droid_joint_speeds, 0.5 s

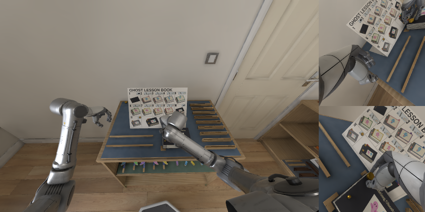R joints 18 24 -37 123 8 -89 37, 556 -139 868, 2 -4 -100, 98 22 2, 16, tips 15 28 134, 16 74 135, 7 46 80, -11 43 71. L joints 27 20 -3 116 42 -101 -11, 617 224 954, 0 0 -100, -74 67 0, 33, tips 15 -26 134, 26 -75 135, 7 -75 136, -11 -43 71. Torso joints 758. Base. Head -12 41. Camera 137 -17 1464, 73 -15 -66, -20 -98 0

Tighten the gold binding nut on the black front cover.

[-0.01, -0.16, -0.03, -0.06, -0.35, -0.21, 0.29, 0.84, 0.000, 0.000, 0.000, 0.000, 0.000, 0.000, 0.000, 0.000, 0.000, 0.000, 0.000, 0.000, 0.00, 0.00, 0.00, 0.00, 0.00, 0.00, 0.00, 0.68, 0.000, 0.000, 0.000, 0.000, 0.000, 0.000, 0.000, 0.000, 0.000, 0.000, 0.000, 0.000, 0.000, 0.000, 0.000, 0.000, 0.00, 0.00]
